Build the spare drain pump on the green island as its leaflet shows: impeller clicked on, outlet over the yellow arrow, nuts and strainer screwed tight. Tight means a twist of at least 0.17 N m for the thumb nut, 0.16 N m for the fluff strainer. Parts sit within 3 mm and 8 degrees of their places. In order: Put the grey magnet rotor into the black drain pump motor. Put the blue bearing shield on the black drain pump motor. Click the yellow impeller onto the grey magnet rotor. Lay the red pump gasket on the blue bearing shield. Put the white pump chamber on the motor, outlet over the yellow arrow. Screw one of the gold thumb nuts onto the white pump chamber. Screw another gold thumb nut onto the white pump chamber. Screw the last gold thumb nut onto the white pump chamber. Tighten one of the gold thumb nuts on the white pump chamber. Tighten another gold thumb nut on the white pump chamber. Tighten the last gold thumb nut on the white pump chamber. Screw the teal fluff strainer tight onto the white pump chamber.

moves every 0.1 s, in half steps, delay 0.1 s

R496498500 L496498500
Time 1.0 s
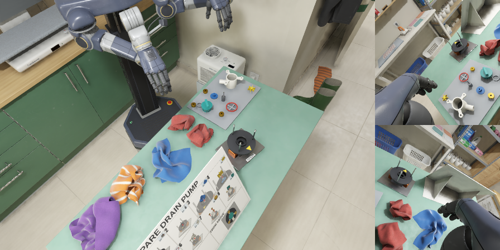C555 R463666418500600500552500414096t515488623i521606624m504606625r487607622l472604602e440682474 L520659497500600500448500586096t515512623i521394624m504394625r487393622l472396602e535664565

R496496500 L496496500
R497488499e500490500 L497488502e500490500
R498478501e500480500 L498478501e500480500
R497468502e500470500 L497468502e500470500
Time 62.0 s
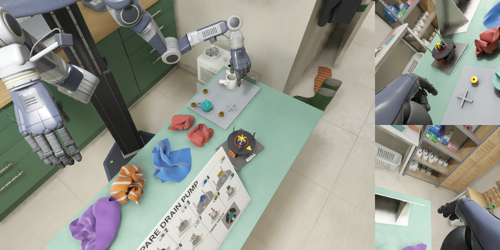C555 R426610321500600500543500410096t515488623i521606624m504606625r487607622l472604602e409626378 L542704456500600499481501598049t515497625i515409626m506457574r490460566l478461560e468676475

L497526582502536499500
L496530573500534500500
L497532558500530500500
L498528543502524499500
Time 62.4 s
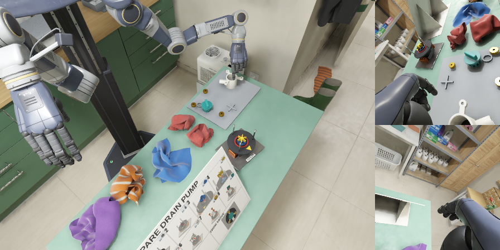C555 R426610321500600500543500410096t515488623i521606624m504606625r487607622l472604602e409626378 L542710473500600499508501600049t515497625i515409626m506457574r490460566l478461560e474670483

L497520527502516499500
L496512512502508499500
hold
hold
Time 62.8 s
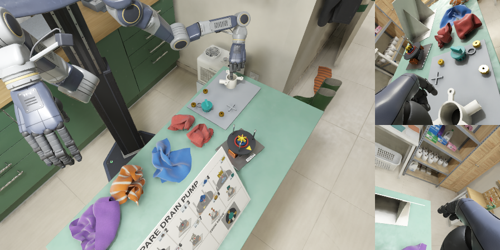C555 R426610321500600500543500410096t515488623i521606624m504606625r487607622l472604602e409626378 L542715478500600500518500598049t515497625i515409626m506457574r490460566l478461560e477666486

L498498501
hold
hold
L498506501
L497514499
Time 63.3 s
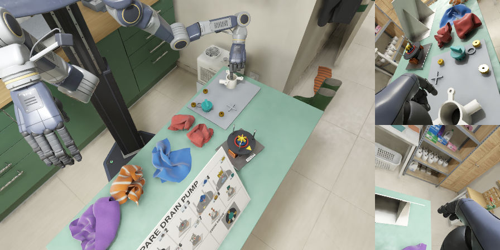C555 R426610321500600500543500410096t515488623i521606624m504606625r487607622l472604602e409626378 L542715478500600500518500598049t515497625i515409626m506457574r490460566l478461560e478666486

L497524499
L497532499
L498534501
L496532501
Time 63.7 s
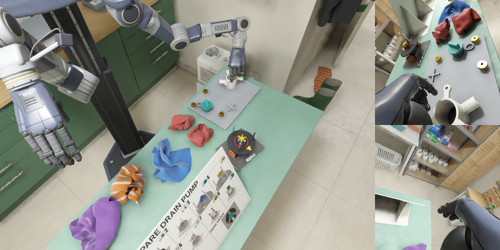C555 R426610321500600500543500410096t515488623i521606624m504606625r487607622l472604602e409626378 L542721477500600500518500598049t515497625i515409626m506457574r490460566l478461560e478666485

L498522501
L498512501
L496504501
hold
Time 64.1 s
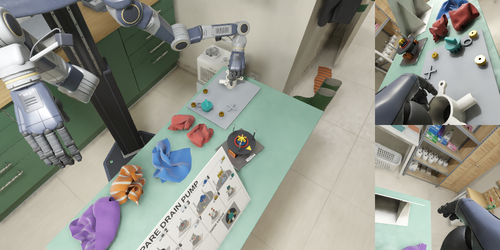C555 R426610321500600500543500410096t515488623i521606624m504606625r487607622l472604602e409626378 L542726477500600500518500598049t515497625i515409626m506457574r490460566l478461560e479666484

hold
Lt500497500i500503500
Lt500496500
Li500503500
Lt500496500i500504500
Lt500497500
Lt500497500i500503500
Lt500497500i500504500
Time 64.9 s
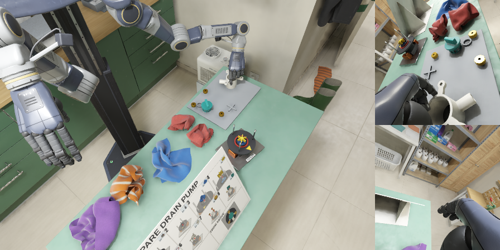C555 R426610321500600500543500410096t515488623i521606624m504606625r487607622l472604602e409626378 L542726477500600500518500598041t515492625i515415626m506457574r490460566l478461560e478666484

Lt500497500i500504500
Lt500497500i500504500
Lt500497500i500504500
Lt500501500i500500499
Lt500496500i500504500r500500499l501500499
Lt501491499i501508499m500500497r500500497l501500497
Lt501488499i501511499
Lm500500497r500500497
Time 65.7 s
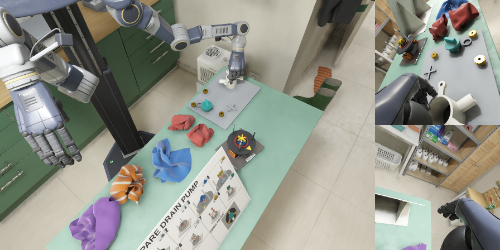C555 R426610321500600500543500410096t515488623i521606624m504606625r487607622l472604602e409626378 L542726477500600500518500598036t515489625i515419625m506457573r490460565l479461559e478666484

Lt501488499i501513499m500500497r500500497l501500497
Lm500500497
Lt500488499m500500497r500500497
Lm500500497r500499497l500500498
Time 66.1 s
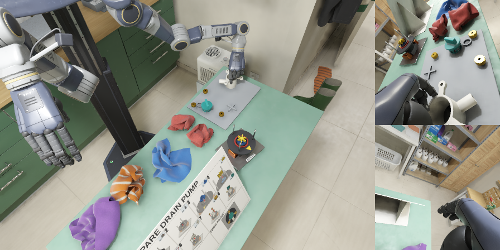C555 R426610321500600500543500410096t515488623i521606624m504606625r487607622l472604602e409626378 L542726477500600500518500598035t515488625i515420625m506457569r490460561l479461555e478666484

L497496499
L498484494500496500500m500500497r500499497l500500498
L497468486500490500500e488508502
L497456467500480500500e475520496
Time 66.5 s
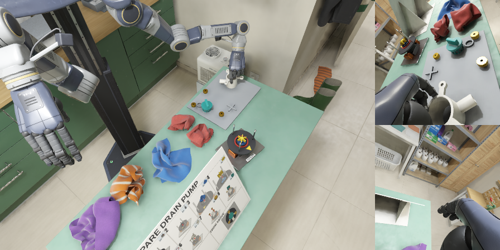C555 R426610321500600500543500410096t515488623i521606624m504606625r487607622l472604602e409626378 L542724476500600500516500599035t515488625i515420625m506457565r490459558l479461553e478667484

L496448446500470500500t501487499m500499498r500499499l500499499
L497448436500464500500
L497452429498464501500
L498456429498464501500m500499499r499499499l500499499
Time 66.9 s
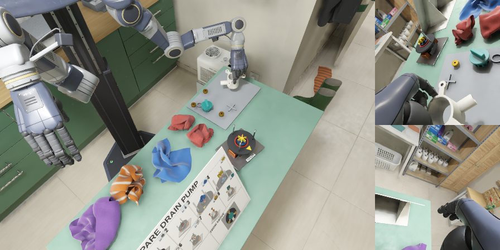C555 R426610321500600500543500410096t515488623i521606624m504606625r487607622l472604602e409626378 L542713464500600501493499600035t515488625i515420626m506456563r490459557l478460552e471673481

L498458429500462500500
L496458427499462498500
L495460425497464499500
L497462425498464501500
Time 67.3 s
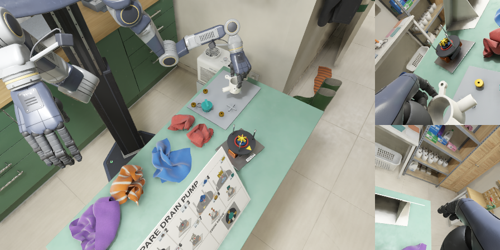C555 R426610321500600500543500410096t515488623i521606624m504606625r487607622l472604602e409626378 L542704448500600500465500594035t515488625i515420626m506455562r490458556l478459551e465678473

L497462425500464500500
L497462425500464500500
L497464425500462500500
L497466425500462500500
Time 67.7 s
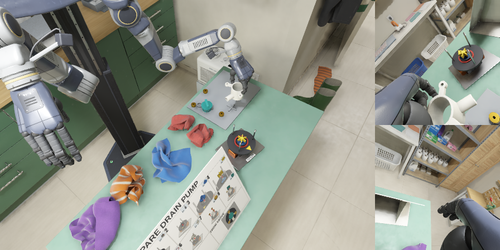C555 R426610321500600500543500410096t515488623i521606624m504606625r487607622l472604602e409626378 L542696431500600500440500580035t515488625i515420626m506455562r490458556l478459551e463681467

L496468423499464498500e511496483
L496470423499464498500e519494483
L496470423498464501500
L498472420498462501500
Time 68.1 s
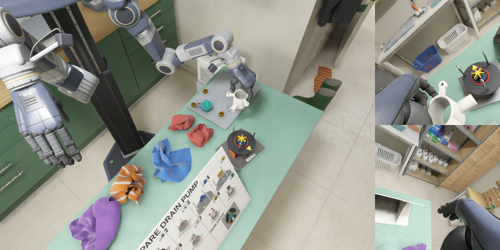C555 R426610321500600500543500410096t515488623i521606624m504606625r487607622l472604602e409626378 L542689413500600501420500560035t515488625i515420626m506455562r490458556l478459551e465680463

L497476418499462498500
L497480418499464498500
L496486421500464500500
L496498423500462500500
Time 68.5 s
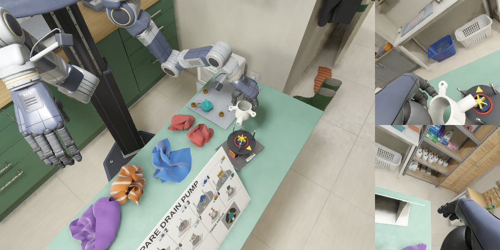C555 R426610321500600500543500410096t515488623i521606624m504606625r487607622l472604602e409626378 L542685395500600500406500535035t515488625i515420626m506455562r490458556l478459551e473677454

L496512427499464498500
L497522448499472498500
L497524473500476500500
L497514491498466501500e509490478
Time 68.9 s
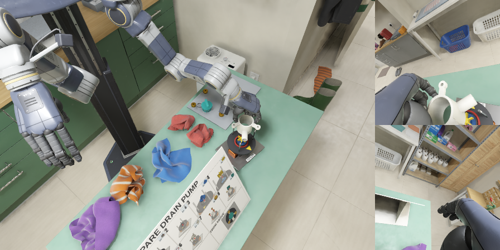C555 R426610321500600500543500410096t515488623i521606624m504606625r487607622l472604602e409626378 L542689381500600501401500511035t515488625i515420626m506455562r490458556l478459551e478673444

L496504499497450499500e513484470
L497498503500430500500
L496496501500418500500
L497496499502426499500
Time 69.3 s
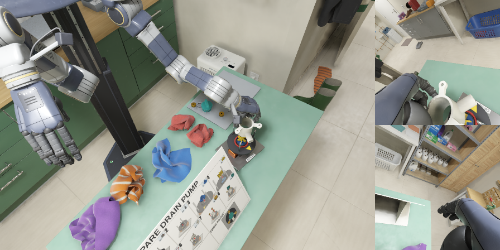C555 R426610321500600500543500410096t515488623i521606624m504606625r487607622l472604602e409626378 L542690380500600500406500466035t515488625i515420626m506455562r490458556l478459551e480670437

L498498501502442499500
L497496503500468500500
hold
Lt502487499r500499500l500499500
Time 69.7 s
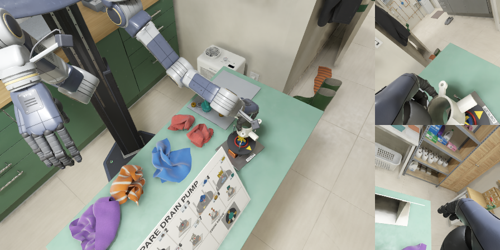C555 R426610321500600500543500410096t515488623i521606624m504606625r487607622l472604602e409626378 L542690380500600500423500436035t515488625i515420626m506455562r490458556l478459551e482664426

hold
hold
L496504499499498498500
L496510501
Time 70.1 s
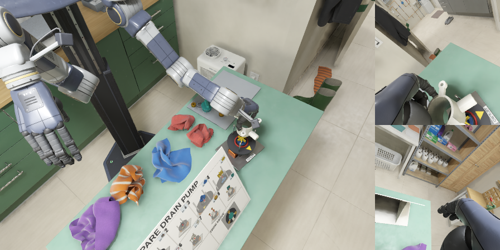C555 R426610321500600500543500410096t515488623i521606624m504606625r487607622l472604602e409626379 L542690380500600500424500436035t516488625i515420626m506455562r490457556l478458551e482664426

L495522504497498499500
L496532506
L495546504
L496554501
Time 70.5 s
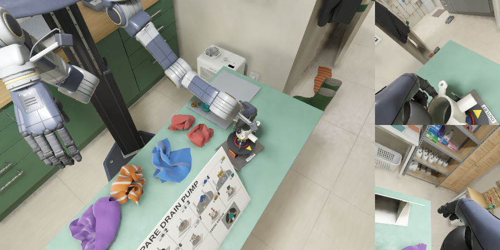C555 R426610321500600500543500410096t515488623i521606624m504606625r487607622l472604602e409626378 L542697381501600499425500434035t516488625i515420626m506455562r490457556l478458551e480666428

L496548501
L496538501
L496528501
L496524501
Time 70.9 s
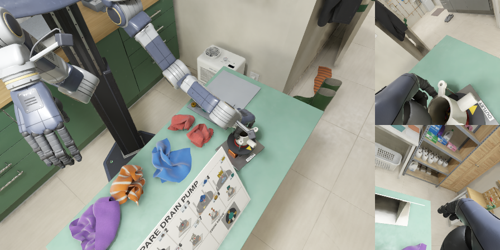C555 R426610321500600500543500410096t515488623i521606624m504606625r487607622l472604602e409626378 L542707381501600499424500434035t516488625i515420626m506455562r490457556l478458551e477669429

L496516501
L496508501500498500500
L498502501
L498500501
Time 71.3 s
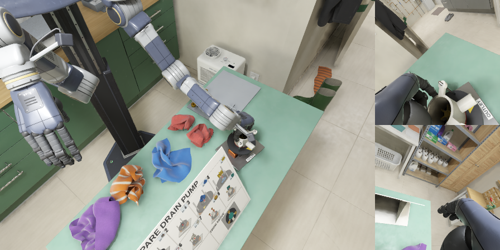C555 R426610321500600500543500410096t515488623i521606624m504606625r487607622l472604602e409626378 L542711381500600499425500434035t516488625i515420626m506455562r490457556l478458551e477669429

hold
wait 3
L496492501t500494500i500506500e507496502
L496480501t501500500i500501500
L498464501t500502500i500499500
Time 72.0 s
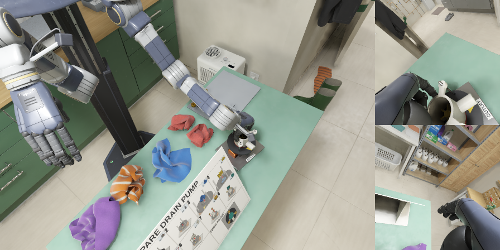C555 R426610321500600500543500410096t515488623i521606624m504606625r487607622l472604602e409626378 L541710381500600499425500434036t516488625i515420626m506455562r490457556l478458551e477669429

L498450501t500503500i500497500
L496448501t500503500i500496500
L497458503t500505500i500493500m500501503r500501502l500501501
L497476503m500501506r500503503l501502504
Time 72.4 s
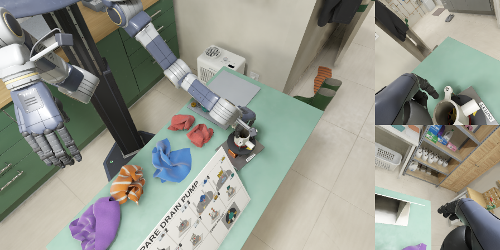C555 R426610321500600500543500410096t515488623i521606624m504606625r487607622l472604602e409626378 L541701381501600499425500434040t516491625i515417626m506455562r490457556l478458551e479668428

L498490501r500502506l500501503
Lm500500506r500501504l501502505
Lt499500500m500500506l500500503
Lr500500502l500500503
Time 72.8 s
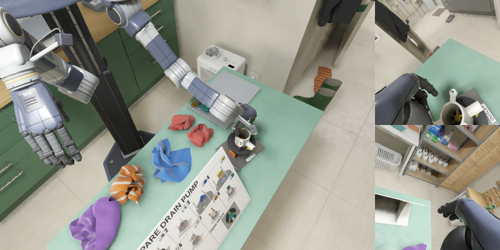C555 R426610321500600500543500410096t515488623i521606624m504606625r487607622l472604602e409626378 L542698381500600499425500434046t516495625i515412626m506456569r490460561l478460555e480667428

Li500499500m500500504
Lt500504500i502495500m499500513
Lt500510500i505490500m499490533r500500501l501500501
Lt500515499i506488500m499462547r500500502
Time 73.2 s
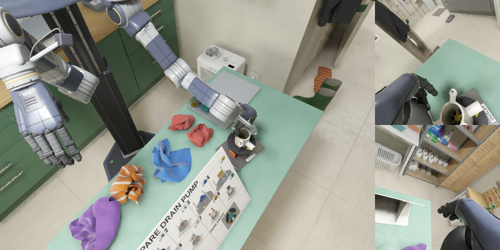C555 R426610321500600500543500410096t515488623i521606624m504606625r487607622l472604602e409626378 L542698381500600499425500434047t515496625i515410626m506457576r490460563l478460557e480667428

Lt500513498i506488498m501440538l501501502
Li504493498m501454519r500500502l500501501
Lm501470503r500500502l500501501
hold
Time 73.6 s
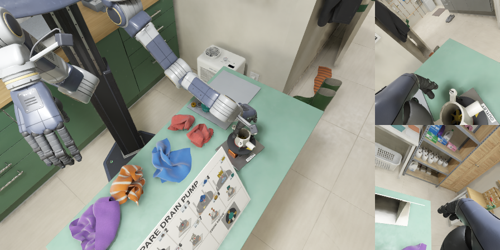C555 R426610321500600500543500410096t515488623i521606624m504606625r487607622l472604602e409626378 L542698381500600499425500434094t515511623i522398625m506405626r490460565l478461559e480667428

Lt500501500
Ll501500500
Lm500499500
hold
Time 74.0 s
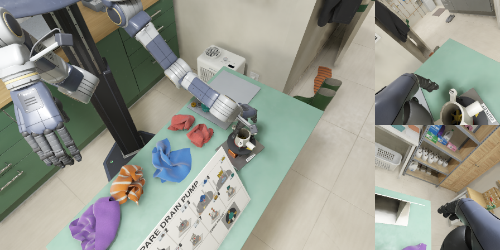C555 R426610321500600500543500410096t515488623i521606624m504606625r487607622l472604602e409626378 L542698381500600499425500434096t515513623i523399626m506394625r490460566l479461560e480667428

L496494506500502500500t500492502i501506500m500509500
L494490513500508500500t500488502i501509500m500512500
L488490525500514500500t500489501m500512500
L482490540500522500500t500489500i500508499m500512500
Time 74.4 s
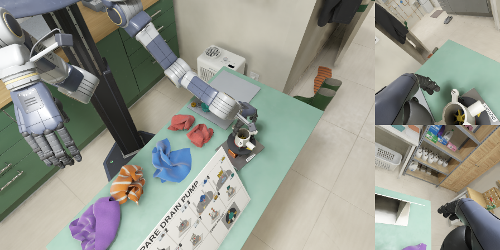C555 R426610321500600500543500410096t515488623i521606624m504606625r487607622l472604602e409626378 L541697382500600499422500437084t515504625i524406626m506403625r490460566l479461560e479668429

L477494557500528500500t500491499i500510499m500512500
L473504569500534500500t500490500i500511500m500512500
L472512571500536500500t500488500i500512500m500512500
L472518571500536500500t500488500i500511500m500511500e437538569
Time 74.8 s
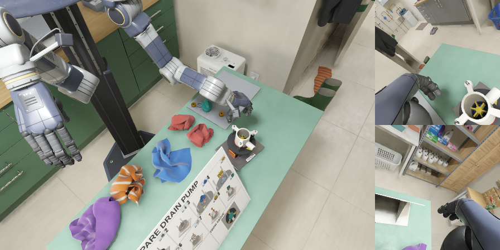C555 R426610321500600500543500410096t515488623i521606624m504606625r487607622l472604602e409626378 L536697396500600499410500457060t515492624i524418625m506417625r490460566l479461560e472676442

L471526569502536499500t500490500i500505500m500505500
L471532569502536499500t500501500i500501500m500501500
L472536567500536500500t500498500i500503500m500503500r500500499l500500499
L475540562500536500500i500502500m500502500r500501500l500500501
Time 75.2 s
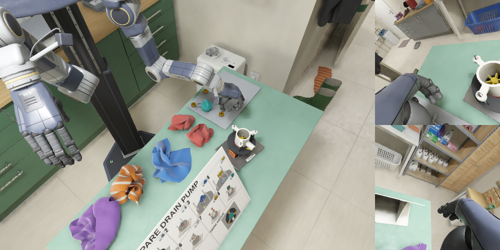C555 R426610321500600500543500410096t515488623i521606624m504606625r487607622l472604602e409626378 L531704411500600499401500484044t515484625i524425625m506425625r490460566l479461560e454684455

L478546558502536499500r500500499l501500500
L478554552502538499500t501492499i500503499m500503499r500500499l500500499
L481558543500536500500t500498500i500501500m500501500r500499500l500500499
L486556532499530498500t500495499i500503499m500503499r500500499
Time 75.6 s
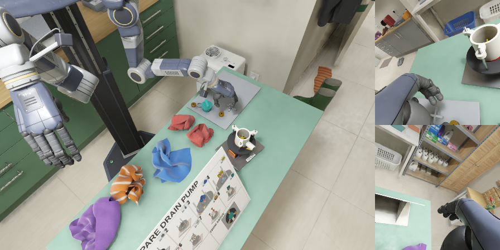C555 R426610321500600500543500410096t515488623i521606624m504606625r487607622l472604602e409626378 L526715423499600500401500512035t515478624i524428625m506428625r490460565l479461559e433687457

L491546522501524497500t500502500i500498500m500499500r500500501l500500501
L494532513502516499500
L496518506500510500500i500498501
hold
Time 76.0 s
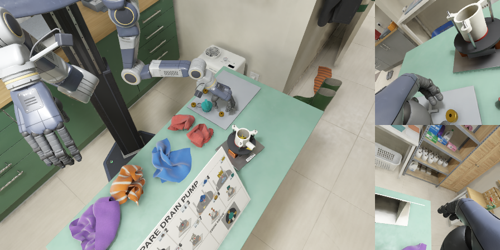C555 R426610321500600500543500410096t515488623i521606624m504606625r487607622l472604602e409626378 L525724427500600500404500528036t515479624i524427625m506428625r490460566l479461560e426686455

hold
hold
L498504501
L498514501
L498524501
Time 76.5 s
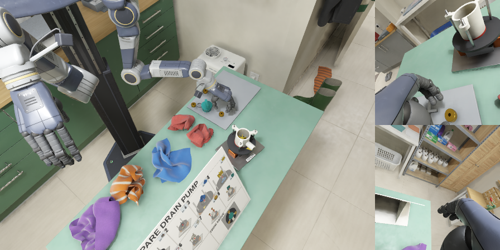C555 R426610321500600500543500410096t515488623i521606624m504606625r487607622l472604602e409626378 L525726427500600500404500529037t515479624i524427626m506428625r490460566l478461560e426686455

L498532501
L496534501
L497532503
L497522503
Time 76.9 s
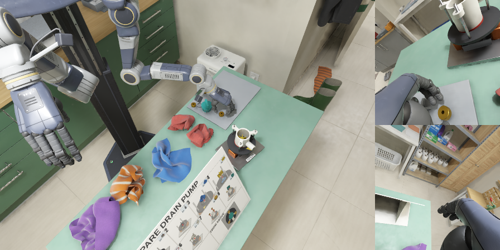C555 R426610321500600500543500410096t515488623i521606624m504606625r487607622l472604602e409626378 L525733427500600500404500529037t515479624i524427626m506428625r490460566l478461560e425686455

L498512501
L498506501
hold
hold
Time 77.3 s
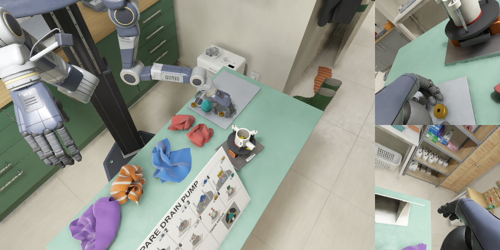C555 R426610321500600500543500410096t515488623i521606624m504606625r487607622l472604602e409626378 L525736427500600500404500529037t515479624i524427626m506428625r490460566l478461560e425686455

Lt500496501i500505500m500503501
Li500506500m500504501
Lt500495500i500506500m500505500
Lt500494500i500506500m500506500
Lt500494500i500506500m500506500
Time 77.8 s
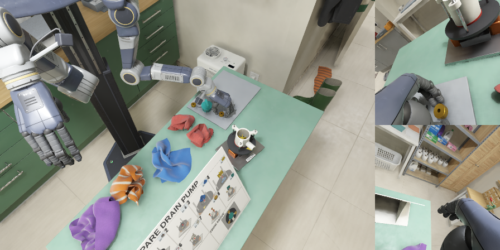C555 R426610321500600500543500410096t515488623i521606624m504606625r487607622l472604602e409626378 L525736428500600500404500529027t515475625i524433626m506432625r490460566l478461560e425686455

Li500506500m500505500
Lt499500500i500506500m500506500
Li500501499m500506499
Lt500494499i499503499m500501499
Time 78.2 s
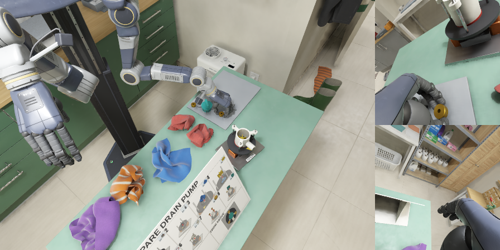C555 R426610321500600500543500410096t515488623i521606624m504606625r487607622l472604602e409626378 L525736427500600500404500529020t515473625i524439626m506438626r490460566l478461560e425686455

Lt501487497i499504499m500501499r500500498l500500498
Lt502485497i499504499m500501499r500500497l501500497
Lt502488497i499506498m500504498
Li499507498m500505498r500500497l501499497
